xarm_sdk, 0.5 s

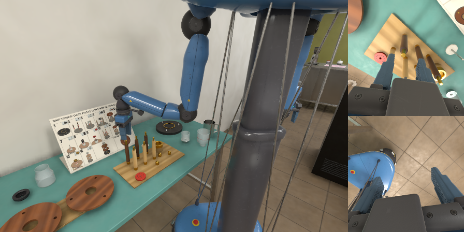R 295 -445 175, 0 0 -100, 0 -100 0, 94. L 146 540 190, 1 0 -100, 95 -31 1, 44. Base. Camera -678 364 662, 91 -8 -41, -8 -100 1
right.set_servo_cartesian([295.2, -445.3, 174.6, 180.0, -0.1, -0.1])
right.set_gripper_position(850)
left.set_servo_cartesian([146.1, 539.8, 190.2, 179.5, 0.0, 72.2])
left.set_gripper_position(395)
base.move(0.0, 0.0, 0.0)

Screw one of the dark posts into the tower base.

right.set_servo_cartesian([295.4, -445.6, 174.4, 180.0, 0.0, -0.1])
left.set_servo_cartesian([143.4, 542.3, 180.8, 179.9, -0.2, 73.5])
base.move(0.1, -0.1, 0.0)
